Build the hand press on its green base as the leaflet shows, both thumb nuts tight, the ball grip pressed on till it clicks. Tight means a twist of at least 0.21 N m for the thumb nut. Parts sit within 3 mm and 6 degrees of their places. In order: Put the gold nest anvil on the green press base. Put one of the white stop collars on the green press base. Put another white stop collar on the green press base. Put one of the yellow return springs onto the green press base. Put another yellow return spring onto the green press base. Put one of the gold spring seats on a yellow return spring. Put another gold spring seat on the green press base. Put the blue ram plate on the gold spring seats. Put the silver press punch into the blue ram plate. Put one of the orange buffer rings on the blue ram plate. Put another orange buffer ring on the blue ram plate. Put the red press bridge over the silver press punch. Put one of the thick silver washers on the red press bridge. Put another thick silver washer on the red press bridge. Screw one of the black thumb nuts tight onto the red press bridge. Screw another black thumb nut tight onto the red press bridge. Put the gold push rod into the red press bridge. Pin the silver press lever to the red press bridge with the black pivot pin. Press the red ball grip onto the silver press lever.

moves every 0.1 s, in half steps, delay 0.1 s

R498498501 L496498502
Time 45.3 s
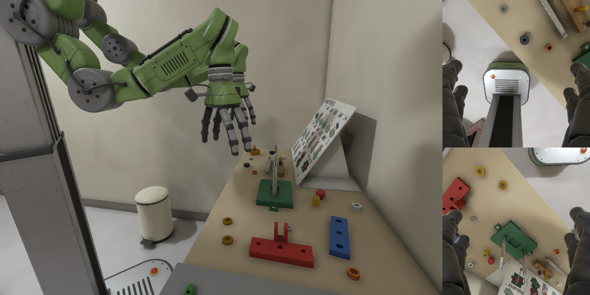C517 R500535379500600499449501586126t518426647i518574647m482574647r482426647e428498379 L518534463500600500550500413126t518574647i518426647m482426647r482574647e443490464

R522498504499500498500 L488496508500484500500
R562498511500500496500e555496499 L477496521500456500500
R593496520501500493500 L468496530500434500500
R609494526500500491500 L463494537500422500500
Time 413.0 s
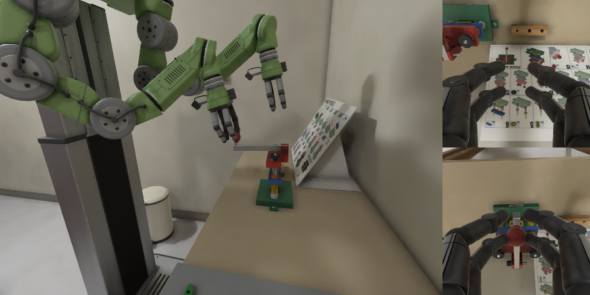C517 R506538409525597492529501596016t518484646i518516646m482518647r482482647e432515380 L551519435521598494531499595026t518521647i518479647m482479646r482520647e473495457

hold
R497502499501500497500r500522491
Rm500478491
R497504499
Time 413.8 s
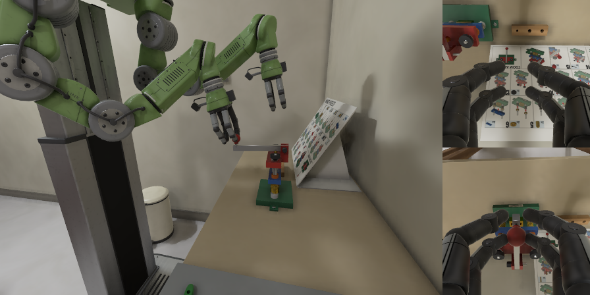C517 R506540409526596492529500596016t518484646i518516646m482518647r482482647e431516380 L551519435521598494531499595026t518521647i518479647m482479646r482520647e473495457

hold
hold
R497500499m500476489r500525489
hold
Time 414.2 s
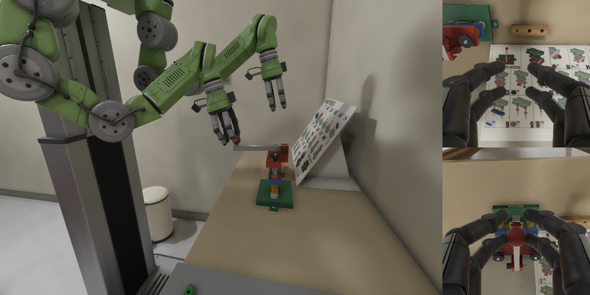C517 R506540409526596492529500596016t518484646i518516646m482518647r482482647e431516380 L551519435521598494531499595026t518521647i518479647m482479646r482520647e473495457

hold
Rm500475489r500526489
R498504501
R497508499r500526488
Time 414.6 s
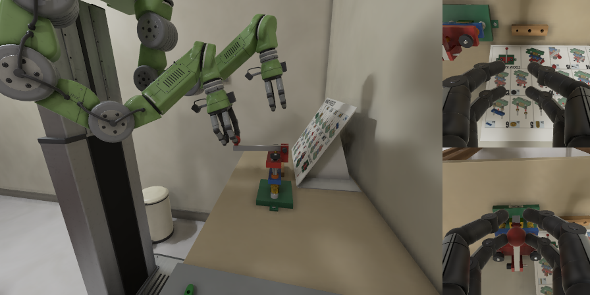C517 R506540409526596492529500596016t518484646i518516646m482518647r482482647e431517380 L551519435521598494531499595026t518521647i518479647m482479646r482520647e473495457

R497514499r500527488
R497520499
R497524499m500474488
R497524499r500527488
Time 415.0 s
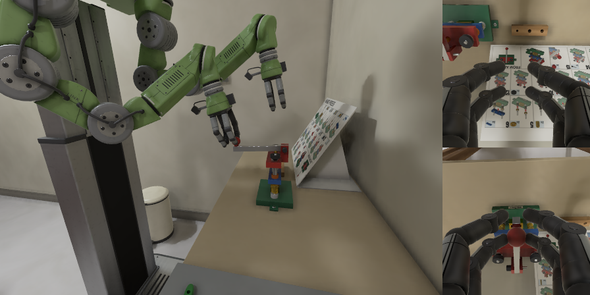C517 R506542409526596492529500596016t518484646i518516646m482518647r482482647e430518380 L551519435521598494531499595026t518521647i518479647m482479646r482520647e473495457

R499524498m500473488
R499520498r500527488
R498508496
R500494496m500472488r500528488
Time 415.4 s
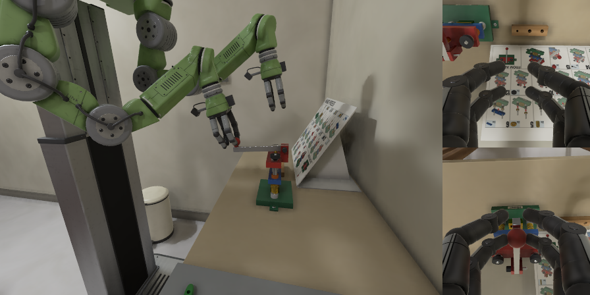C517 R506543409528596492529499596016t518484646i518516646m482518646r482483646e430518379 L550519435521598494531499595026t518521647i518479647m482479646r482520647e473495457

R502486495
R502480495m500471488r500528488
R501482497r500528488
R499486498m500470488
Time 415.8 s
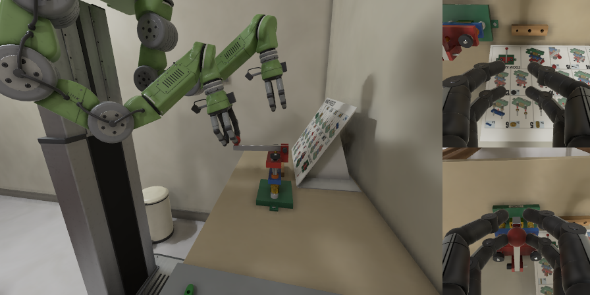C517 R506540409526596492529500596016t518484646i518516646m482518647r482483646e430516380 L551519435521598494531499595026t518521647i518479647m482479646r482520647e473495457

Rm500470487r500529488
hold
Rr500530487
Rm500470486r500530486
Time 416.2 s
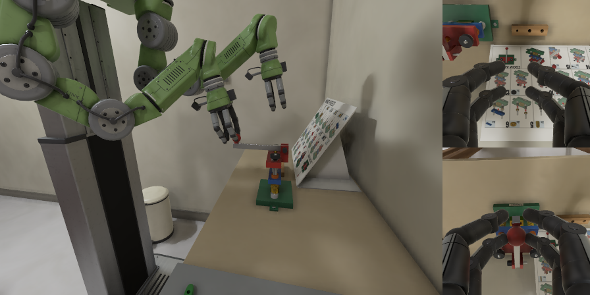C517 R506539408526596492529500596016t518484646i518516646m482517647r482482648e431515380 L551519435521598494531499595026t518521647i518479647m482479646r482520647e473495457

hold
R497504499
R497508499m500470485r500531485
R497510499
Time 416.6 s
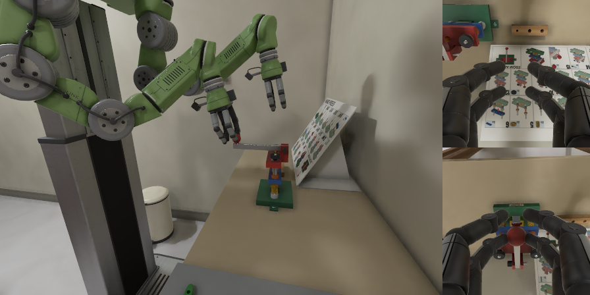C517 R506540408526596492529500596016t518484646i518516646m482518647r482482648e431516380 L551519435521598494531499595026t518521647i518479647m482479646r482520647e473495457

R496508497t500497500i500503500m500472485r500528485
R496506496t500492500i500509500m500478487r500522487
R496502497t500489500i500511500m500483489r500517488
Ri500509500m500485490r500515489
